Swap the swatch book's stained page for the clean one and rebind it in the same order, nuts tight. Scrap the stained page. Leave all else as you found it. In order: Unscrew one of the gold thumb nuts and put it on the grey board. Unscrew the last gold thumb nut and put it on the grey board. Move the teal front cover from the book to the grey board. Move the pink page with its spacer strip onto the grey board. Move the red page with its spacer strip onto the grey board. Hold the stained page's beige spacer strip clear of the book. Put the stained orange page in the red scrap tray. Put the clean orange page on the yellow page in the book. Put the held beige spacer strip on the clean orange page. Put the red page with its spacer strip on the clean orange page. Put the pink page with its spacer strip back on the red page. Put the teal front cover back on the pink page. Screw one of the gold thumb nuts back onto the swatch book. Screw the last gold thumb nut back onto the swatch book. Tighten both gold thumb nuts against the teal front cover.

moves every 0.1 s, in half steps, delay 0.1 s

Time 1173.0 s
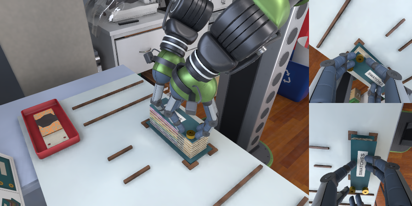C537 R510584365500600500569500572020t500481646i512518647m488518646e534495457 L521582341502600500404502528024t500521646i512480647m488480647e596501394

hold
hold
L500502503
L500504503
L500506503
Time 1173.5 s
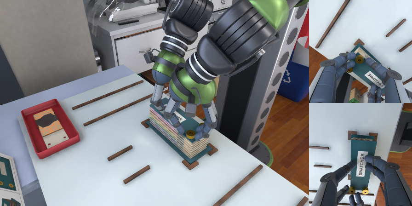C537 R510584365500600500569500572020t500481646i512518647m488518646e534495457 L521583341502600499404502527024t500521646i512480647m488480647e596501393

hold
L501504501
hold
hold
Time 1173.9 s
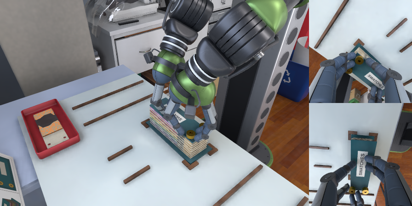C537 R510584365500600500569500572020t500481646i512518647m488518646e534495457 L521584341502600499404502527024t500521646i512480647m488480647e596501393

hold
Lt500495500i500505500m500505500
Lt500494500
Lt500494500i500506500m500506500
Lt500499500i500501500m500501500
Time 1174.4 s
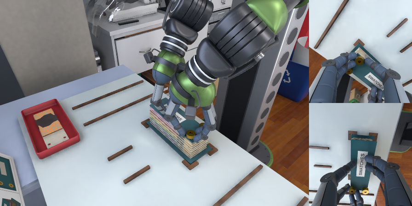C537 R510584365500600500569500572020t500481646i512518647m488518646e534495457 L521584341502600499404502527017t500517646i512483647m488483647e596501393

Lt500497499i500502499m500503499
Lt500497498
Lt500495498i500503499m500504498
Lt500496499m500504499
L500498503499506501500
L501498504500530500500m500504499
L501498504500556500500i500501500
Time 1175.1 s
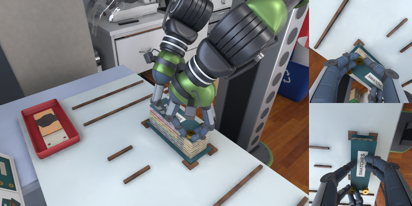C537 R510584365500600500569500572020t500481646i512518647m488518646e534495457 L520584341502600499404502528012t500515645i512487646m488484647e596501393

L501498504501576501500
L501498501501582501500
L501498501500584500500
L503498500500584500500
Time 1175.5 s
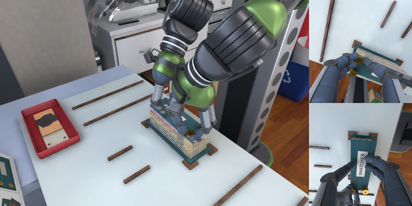C537 R510584365500600500569500572020t500481646i512518647m488518646e534495457 L521584341501600499423502563011t500515646i512487646m488485647e592500389

L503498500500586500500
L503498500501586499500
L503498500501584499500
L501498499500584497500
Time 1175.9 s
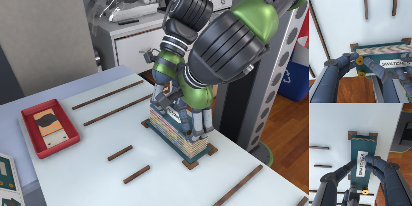C537 R510584365500600500569500572020t500481646i512518647m488518646e534495457 L521585342500600498465502594011t500515646i512488646m488486646e585498383

L501498499499584499500
L501498501499586499500m500501500
L503498500500586500500
L501498499500580500500
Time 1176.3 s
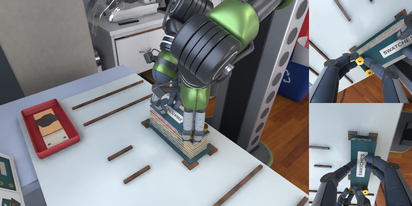C537 R510584365500600500569500572020t500481646i512518647m488518646e534495457 L521585342499600498516502599011t500515646i512488646m488486646e579495379

L501498499500556500500
L500498500499528499500
hold
hold
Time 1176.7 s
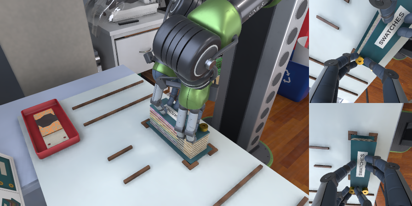C537 R510584365500600500569500572020t500481646i512518647m488518646e534495457 L521585342498600499551502586012t500515646i512487646m488486647e575494377

hold
L500494500t500498499m500501500
L500492500500494500500t500499500i500501500m500500501
L500492500500466500500t500501500i500498500m500498500
